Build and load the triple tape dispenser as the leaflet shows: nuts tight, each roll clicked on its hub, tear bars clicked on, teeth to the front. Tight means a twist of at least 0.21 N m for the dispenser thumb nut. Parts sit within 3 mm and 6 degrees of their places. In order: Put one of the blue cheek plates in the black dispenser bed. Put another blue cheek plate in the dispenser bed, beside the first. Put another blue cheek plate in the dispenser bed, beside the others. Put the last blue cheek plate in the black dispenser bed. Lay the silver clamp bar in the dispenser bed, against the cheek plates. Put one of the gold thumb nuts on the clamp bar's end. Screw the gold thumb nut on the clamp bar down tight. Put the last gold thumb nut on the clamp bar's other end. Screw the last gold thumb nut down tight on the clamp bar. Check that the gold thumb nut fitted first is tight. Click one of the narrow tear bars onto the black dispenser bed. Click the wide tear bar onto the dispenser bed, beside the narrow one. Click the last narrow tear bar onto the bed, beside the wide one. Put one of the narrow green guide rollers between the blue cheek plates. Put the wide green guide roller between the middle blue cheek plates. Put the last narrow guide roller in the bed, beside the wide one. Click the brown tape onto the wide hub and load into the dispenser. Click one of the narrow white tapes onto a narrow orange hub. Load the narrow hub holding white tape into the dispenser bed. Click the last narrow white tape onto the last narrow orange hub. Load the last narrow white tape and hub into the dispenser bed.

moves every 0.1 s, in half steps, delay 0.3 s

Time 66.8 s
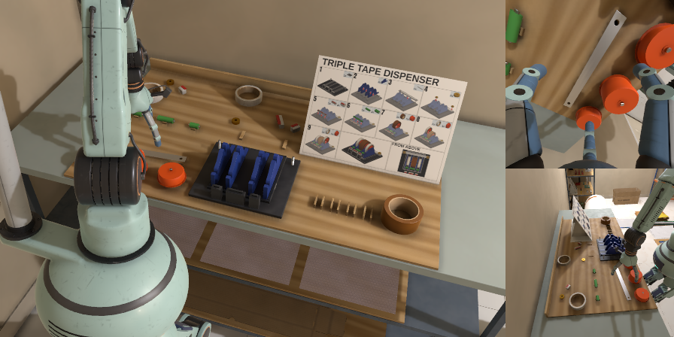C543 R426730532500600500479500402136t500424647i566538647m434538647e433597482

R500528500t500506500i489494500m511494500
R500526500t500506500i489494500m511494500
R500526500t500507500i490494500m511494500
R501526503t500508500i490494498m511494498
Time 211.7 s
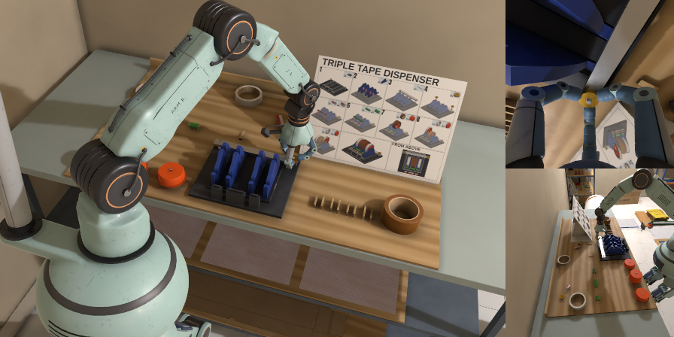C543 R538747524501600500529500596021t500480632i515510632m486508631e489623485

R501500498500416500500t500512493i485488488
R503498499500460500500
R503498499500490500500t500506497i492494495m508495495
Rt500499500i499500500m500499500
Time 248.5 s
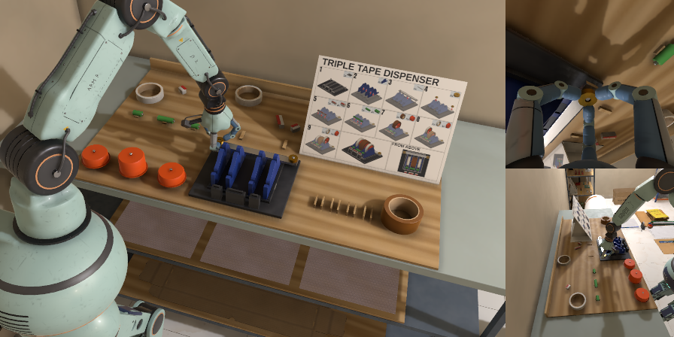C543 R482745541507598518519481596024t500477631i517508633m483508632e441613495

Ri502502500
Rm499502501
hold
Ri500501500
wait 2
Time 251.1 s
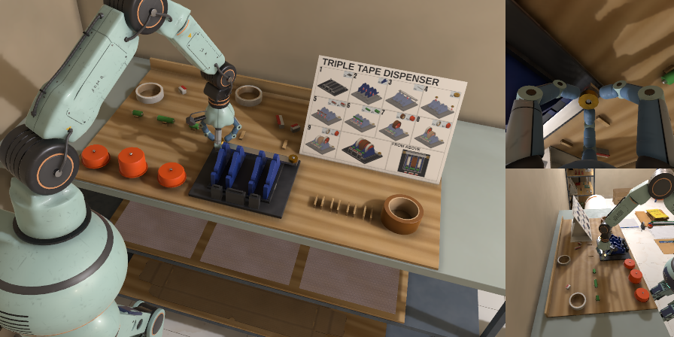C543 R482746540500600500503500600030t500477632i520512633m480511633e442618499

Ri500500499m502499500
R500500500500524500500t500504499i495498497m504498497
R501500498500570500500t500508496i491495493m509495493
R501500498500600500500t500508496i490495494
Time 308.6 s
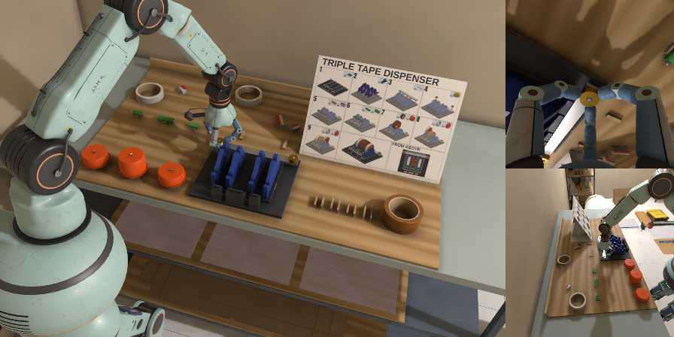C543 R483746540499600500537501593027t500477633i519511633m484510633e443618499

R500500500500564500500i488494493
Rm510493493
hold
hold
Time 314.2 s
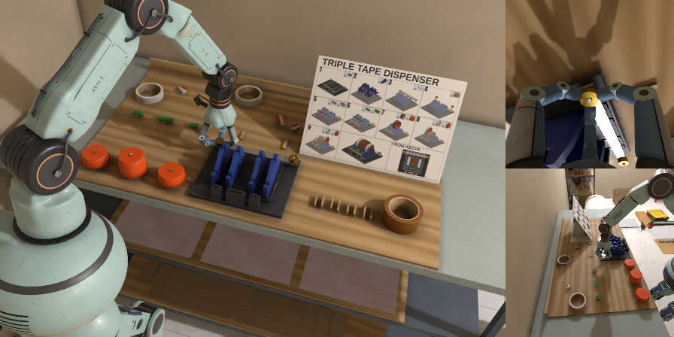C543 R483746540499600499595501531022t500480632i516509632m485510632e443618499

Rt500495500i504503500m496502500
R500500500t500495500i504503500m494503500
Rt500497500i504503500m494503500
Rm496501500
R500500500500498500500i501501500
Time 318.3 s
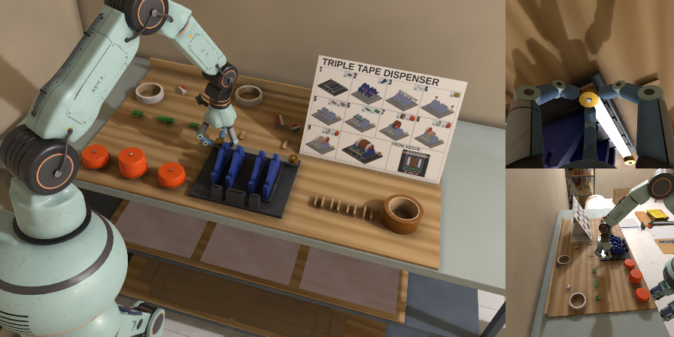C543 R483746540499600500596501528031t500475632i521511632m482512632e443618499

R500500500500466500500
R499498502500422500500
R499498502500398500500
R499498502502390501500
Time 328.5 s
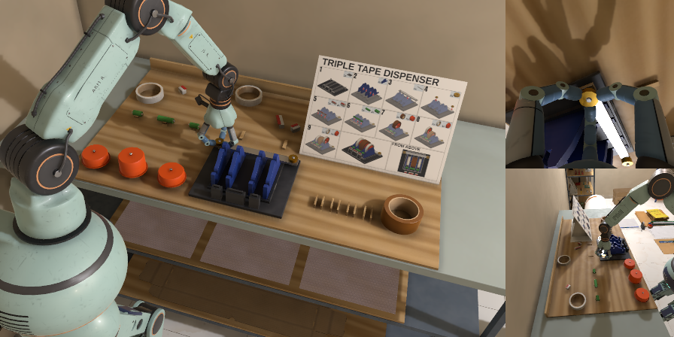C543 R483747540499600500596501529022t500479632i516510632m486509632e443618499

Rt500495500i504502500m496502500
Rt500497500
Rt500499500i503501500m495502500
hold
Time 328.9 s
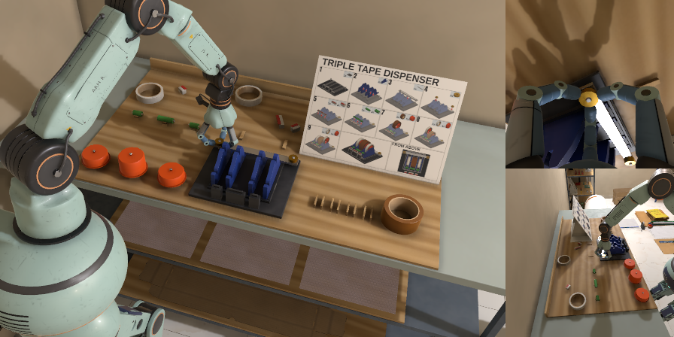C543 R483747540499600500596501528027t500476632i518511632m484511632e443618499

Ri502501501
Rt500500501m498500501
R500500500500486500500
R500500500500444500500
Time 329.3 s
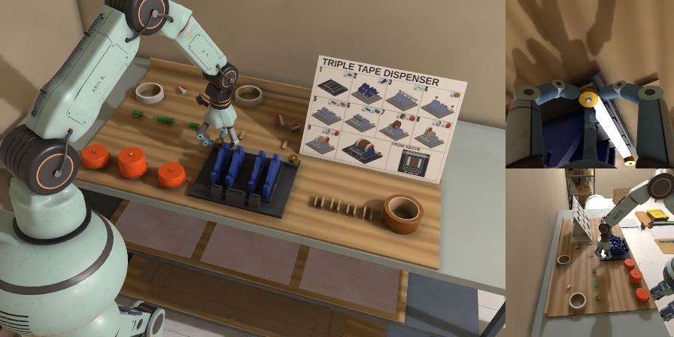C543 R483747540499600500596501528034t500474632i521512632m479513632e443618499

R499500502500406500500
R497500501500392500500
R498500499502392501500
R500500500502390501500
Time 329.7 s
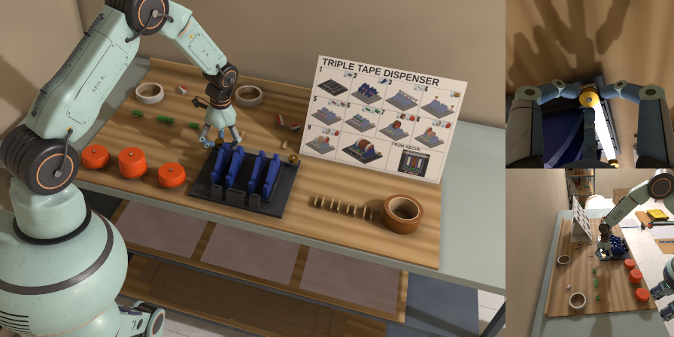C543 R483747540499600499584501554035t500474633i522512633m478513633e443618499

R500500500502404501500
R499500502500444500500
hold
hold
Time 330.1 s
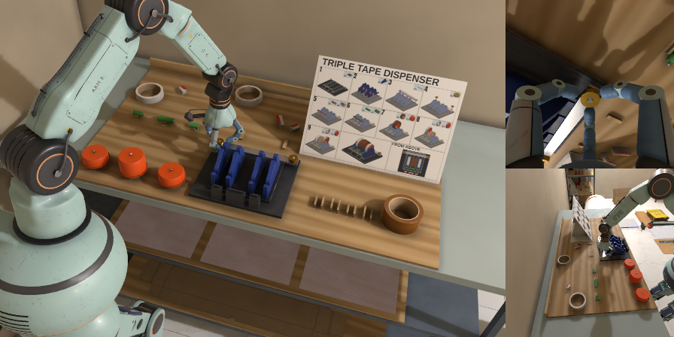C543 R482747540499600500518501598035t500474633i522512633m478512633e443618499

Rt500503500i498499500m503499500
Rt500506500i496498500m505498500
Rm505497500
Rt500504500i496498500m505497500
Rt500498500i496497500m505497500
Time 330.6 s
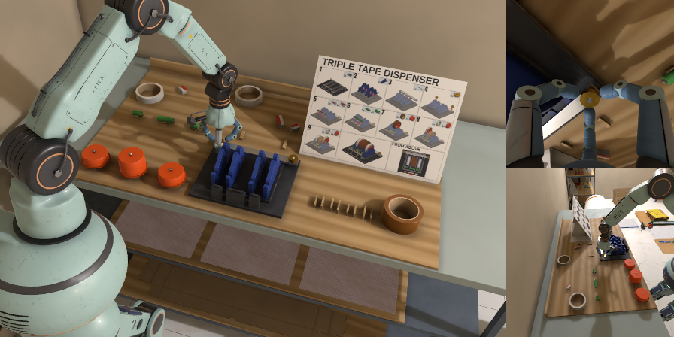C543 R482747540499600499503501600035t500475633i522512633m478512633e443618499

R500500500i499500500m505497500
Rt500501499i498499499m502499499
Rt500506497i493496495m506497495
Rt500508496i490494494m509495493
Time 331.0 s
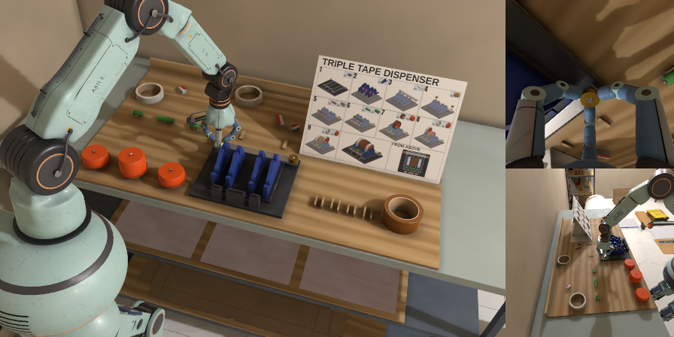C543 R482746540499600499503501600025t500478633i518510633m484509633e443618499

hold
hold
R500498500500532500500
R500498500500578500500
R501498498500604500500i491496494
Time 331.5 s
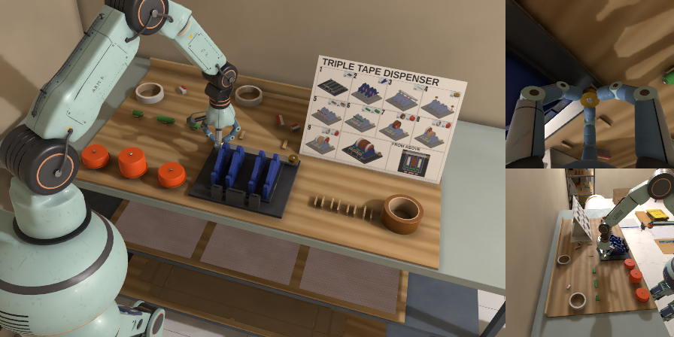C543 R482747540499600499503501600022t500480632i517509632m485508632e443618499

R503498499498610499500t500507496i489495493m510494493
R502498501498610499500i488495492m511494492
R500498500498610499500t500508495i487494492m511493492
R500498500501578498500
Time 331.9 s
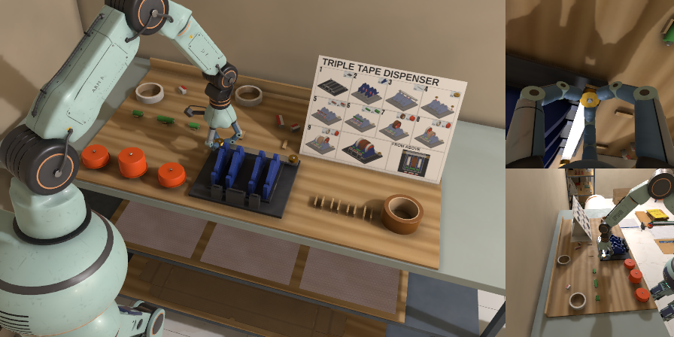C543 R483747540499600500558501581022t500480632i517509632m485509632e443618499

R500498500501534498500t500508496i489495493m510494493
Rt500503498i495498497m505498497
Rt500499500i501500500m500501500
Rt500497500i502501500m498502500
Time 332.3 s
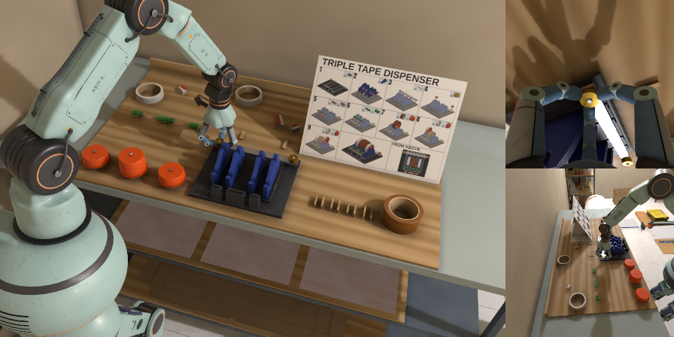C543 R483747540499600499596501529022t500480632i517509632m485508632e443618499

Rt500496500i504502500m497502500
Rt500495500i504503499m494504499
Ri503502500m494504500
Rt500499500m496503500
hold
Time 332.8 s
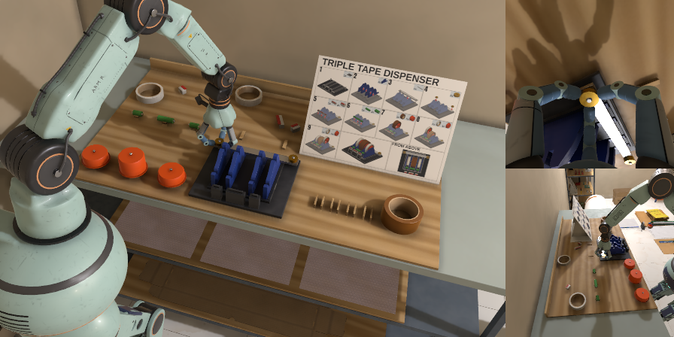C543 R483746540500600500596501528027t500477632i519510632m483509633e443618499

R500500500500468500500
R499500502500422500500
R499500502501396503500
R499500502501388503500
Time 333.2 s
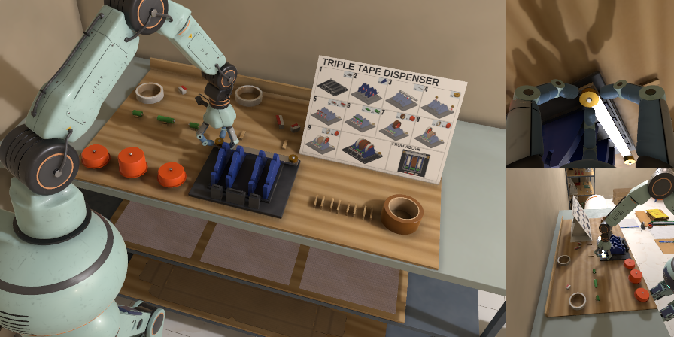C543 R483746540499600499596501528035t500474632i522512632m478513632e443618499

R500500500500390500500
R499500502501392498500
R499500502500424500500
R500500500500468500500
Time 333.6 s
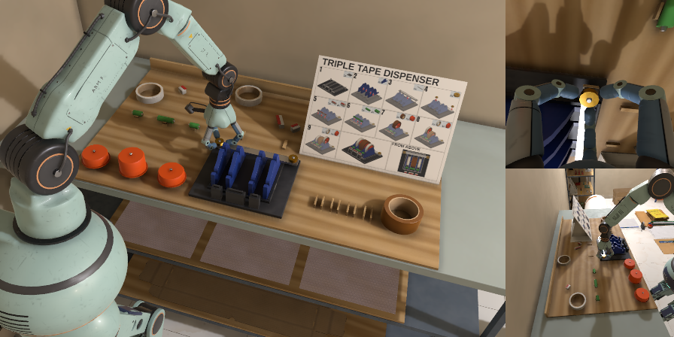C543 R483746540499600500555501583035t500474632i522512632m478513632e443618499

hold
hold
Rt500504500i498499500m502499500
Rt500506500i496498500m504497500
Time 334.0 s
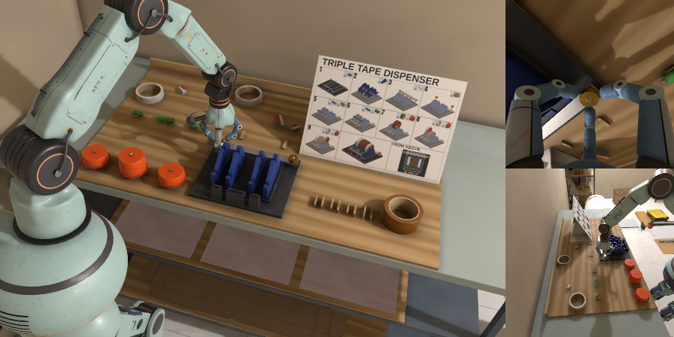C543 R482746540500600499503501600035t500474632i522512632m478513632e443618499

Rt500506500
Rt500504500i496498500m504497500
Rt500498500i496498500m504498500
Ri500501500m504498500
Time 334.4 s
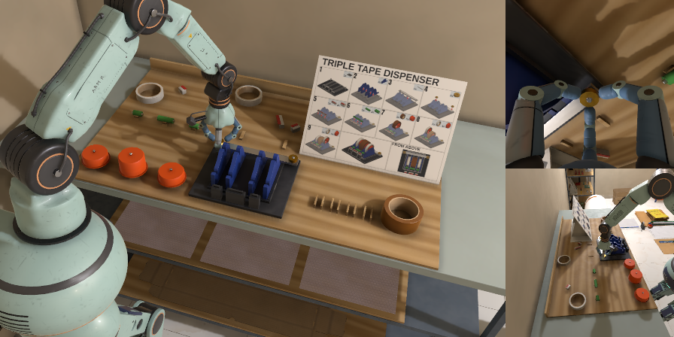C543 R482746540500600499503501600029t500478632i520511632m480512633e443618499

R500502500500502500500i501500500m504498500
R500502500500534500500t500501499i498499499m501499499
R501500498500578500500t500506498i493496496m506497496
R501500498500602500500t500509496i488493493m510494493
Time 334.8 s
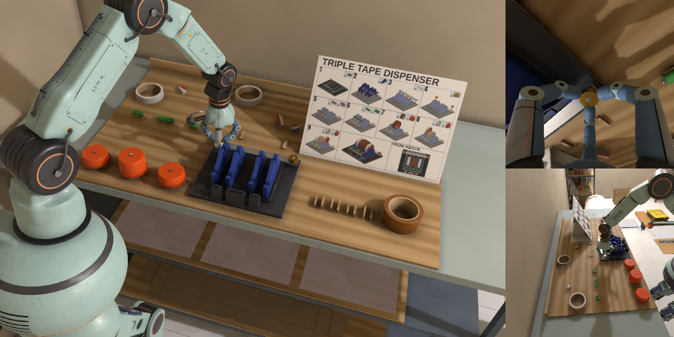C543 R482746540500600500503500600026t500477633i518510633m484509633e443618499

R501500498500608500500t500509495i487493492m511492491
R501498498500612500500
R501498498500610500500i489493493
R500498500500576500500
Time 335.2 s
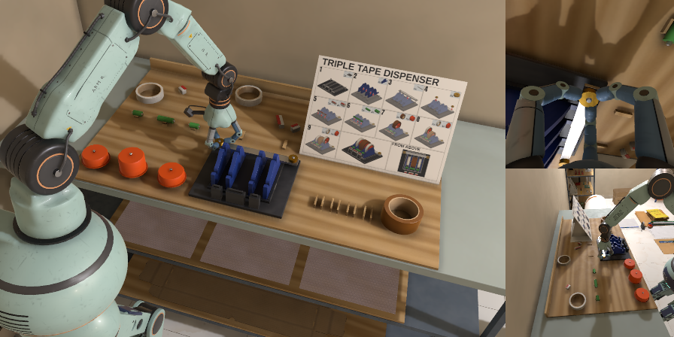C543 R483747540500600500558501581022t500479632i516509632m486510632e443618499

R500498500500532500500t500508496i490494494m510493493
Rt500504498i495497497m505497497
Rt500499500i501500500m500501500
Rt500497500i502501500m498501500
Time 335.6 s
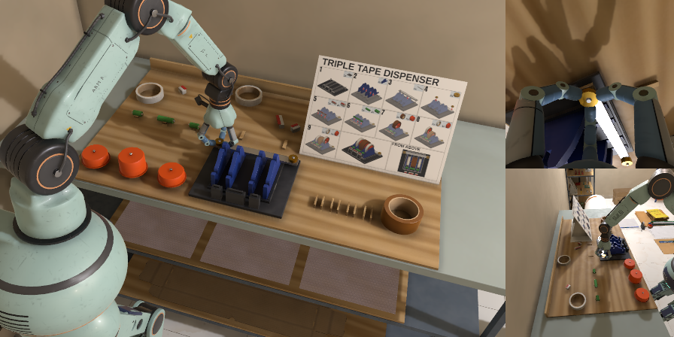C543 R483747540499600500596501529022t500479632i516509632m485510632e443618499

Rt500495500i504502500m496502500
Rt500496500i504502500m496502500
Rt500498500i504502500m496502500
Rm496501500
hold
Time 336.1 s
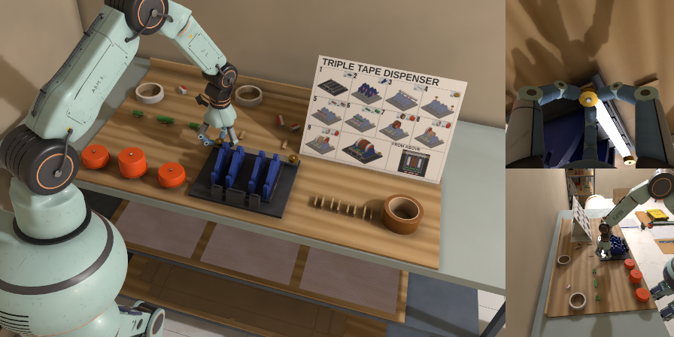C543 R483746540499600500596501528027t500476632i518510632m484511632e443618499

hold
Rm499500500
R500500500500468500500
R500500500500422500500
R500500500500396500500
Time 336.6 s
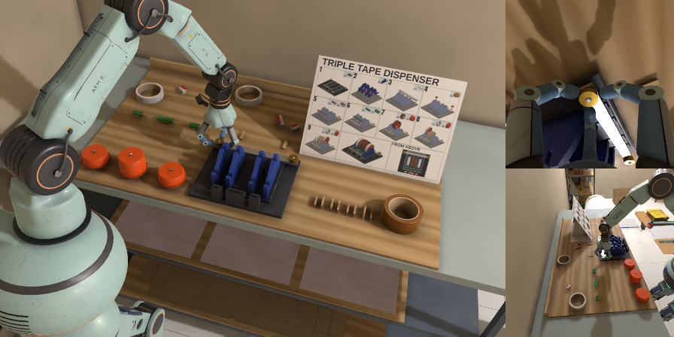C543 R483746540499600500596501528034t500474632i521512632m479513632e443618499

R498500499500392500500
R497500501500392500500
R497500501502390501500
R500502500502422501500
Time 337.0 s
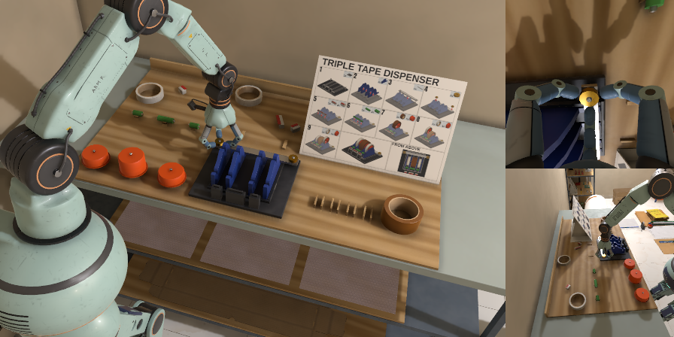C543 R483746540499600500571501570035t500474632i521512632m478513632e443618499

R500500500500468500500
R500500500
hold
Rt500503500i498499500m502499500
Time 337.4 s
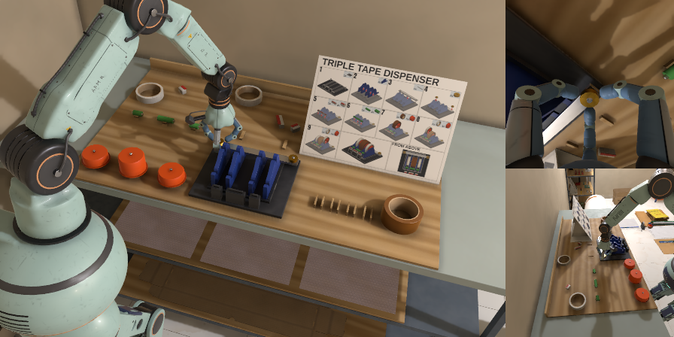C543 R482746540499600500506500600035t500474632i521512632m478513632e443618499

Rt500505500i496498500m504498500
Rt500505500
Rt500504500i496498500m504498500
Rt500498500i496498500m504497500
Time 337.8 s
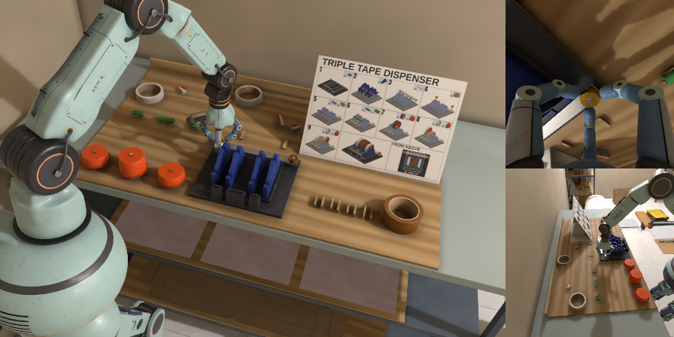C543 R482746540500600500503500600033t500476632i521512632m479512632e443618499

Rt500498500i501500500m504497500
Ri501500500m502499500
R500500500500534500500t500503499i496498498m503498498
R500500500500578500500t500507497i491495495m507496495
R503500499498604499500t500510495i486493491m511493491
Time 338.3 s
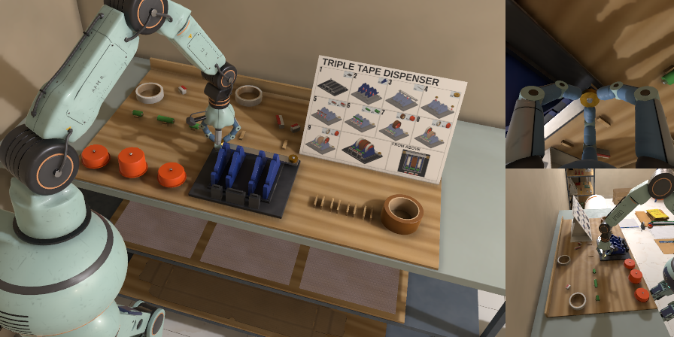C543 R482746540500600500503500600026t500477632i518510633m484509633e443618499

R503500499497610501500m511492491
R501498498500612500500m510492492
R501498498500610500500
R501498498500576500500
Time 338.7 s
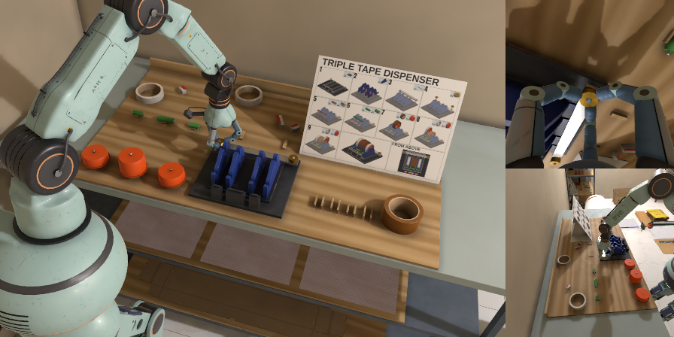C543 R482747540500600499549501587022t500480632i517509632m486510632e443618499

R501498498500534500500
Rt500507496i489495493m508492493
Ri488495493m509492493
Rm509491492
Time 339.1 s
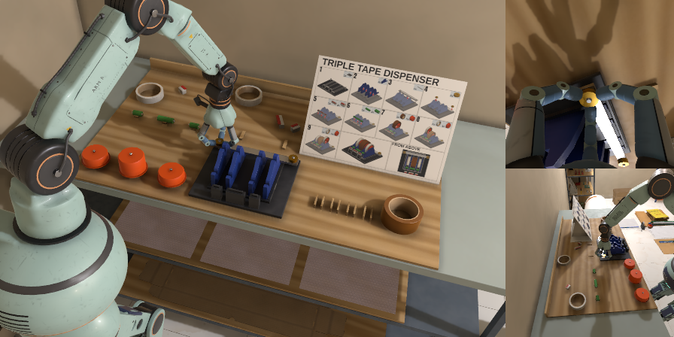C543 R483747540499600499595501531022t500480632i517509632m486510632e443618499

hold
Ri489495493m509492493
Rt500503498i495498497m504496497
Rt500499500i501500500m500501500
Rt500497500i502501500m498501500
Rt500496500i504502500m496502500
Rt500496500i503502500m496502500
Rt500498500
